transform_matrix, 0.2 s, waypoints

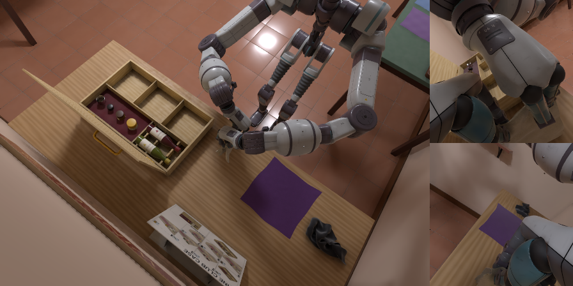R 725 -13 1001, 0 0 -100, 3 100 0, 0, tips 19 44 154, 30 61 154, 6 61 154. L 817 -16 1006, -1 0 -100, 4 100 0, 0, tips 22 -44 154, 29 -63 155, 6 -64 155. Base. Camera 1327 168 2197, -37 -18 -91, -59 81 8
right matrix: -0.999 0.034 -0.001 0.725 0.034 0.999 0.001 -0.013 0.001 0.001 -1.000 1.001; gripper: 0.000; thumb: 0.019 0.044 0.154; index: 0.030 0.061 0.154; middle: 0.006 0.061 0.154
left matrix: -0.999 0.037 -0.005 0.817 0.037 0.999 -0.001 -0.016 0.005 -0.001 -1.000 1.006; gripper: 0.000; thumb: 0.022 -0.044 0.154; index: 0.029 -0.063 0.155; middle: 0.006 -0.064 0.155
base: 0.000 0.000 0.000

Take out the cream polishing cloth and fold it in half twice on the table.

right thumb: 0.022 0.062 0.148; index: 0.029 0.052 0.151; middle: 0.007 0.057 0.152
left matrix: -0.999 0.038 -0.005 0.817 0.038 0.999 -0.001 -0.016 0.005 -0.001 -1.000 1.007; thumb: 0.023 -0.063 0.149; index: 0.029 -0.051 0.151; middle: 0.006 -0.058 0.153
